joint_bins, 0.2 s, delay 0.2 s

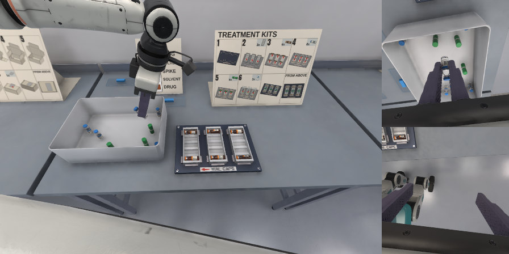R joints 147 72 -105 119 -54 115 -127, 290 -329 322, 0 0 -100, 0 -100 0, 128. L joints 112 31 -110 100 102 -99 -15, 439 218 152, -7 36 -93, -98 -19 0, 14. Torso joints 386. Base. Head 10 52. Camera 144 13 487, 60 11 -79, 17 -98 0

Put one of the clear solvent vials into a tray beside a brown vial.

128 128 128 128 128 128 128 255 113 137 144 137 125 163 133 9 128 128 128 128 128 128
